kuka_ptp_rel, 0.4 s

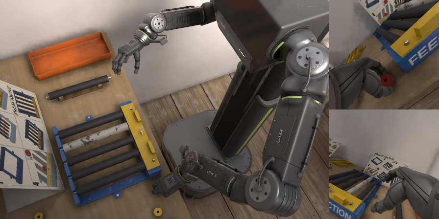R joints -28 11 7 127 52 -39 -14, 397 -172 976, 37 50 -78, 90 2 44, 65, tips 13 0 105, 20 75 106, 5 79 105, -8 33 56, -18 33 50. L joints 65 48 -128 103 -3 -49 116, 420 230 816, 0 0 -100, -100 0 0, 29, tips 12 -18 104, 20 -60 105, 5 -60 105, -8 -36 47, -18 -35 43. Torso joints 866. Base. Camera 601 460 1905, -25 -41 -88, -91 41 7

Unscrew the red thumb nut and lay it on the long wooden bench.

R: PTP_REL {A1 6.11, A2 -2.99, A3 -11.55, A4 -1.65, A5 -24.03, A6 -9.25, A7 19.35}
R: GRIP(43.1)
R: SET_thumb({thumb_x 0.1, thumb_y 9.2, thumb_z 0.2})
R: SET_index({index_x 0.0, index_y -6.1, index_z 0.0})
R: SET_middle({middle_x 0.0, middle_y -8.0, middle_z 0.0})
L: PTP_REL {A1 5.08, A2 6.40, A3 2.71, A4 10.88, A5 6.17, A6 -3.49, A7 -8.21}
L: GRIP(44.4)
L: SET_thumb({thumb_x -0.1, thumb_y 9.3, thumb_z 0.1})
L: SET_index({index_x -0.2, index_y -8.1, index_z 0.0})
L: SET_middle({middle_x -0.2, middle_y -9.1, middle_z 0.1})
L: SET_ring({ring_x 0.1, ring_y 0.4, ring_z 2.8})
L: SET_little({little_x -0.3, little_y 0.5, little_z 2.0})
